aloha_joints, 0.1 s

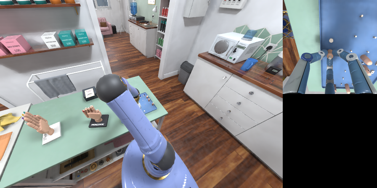R joints -35 37 -47 125 46 37 -18, 430 -27 29, 0 0 -100, 89 -45 0, 15, tips 0 -15 147, 13 8 147, -14 8 147. Torso joints 526. Base. Camera 13 117 732, 62 -30 -72, -43 -90 0
[-0.617, 0.639, -0.817, 2.181, 0.802, 0.650, -0.314, 0.10, 0.000, -0.015, 0.147, 0.013, 0.008, 0.147, -0.014, 0.008, 0.147, 0.526, 0.000, 0.000, 0.000]

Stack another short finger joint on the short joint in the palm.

[-0.616, 0.640, -0.817, 2.181, 0.803, 0.650, -0.315, 0.00, 0.000, -0.007, 0.143, 0.001, 0.001, 0.140, -0.001, 0.001, 0.140, 0.526, 0.000, 0.000, 0.000]
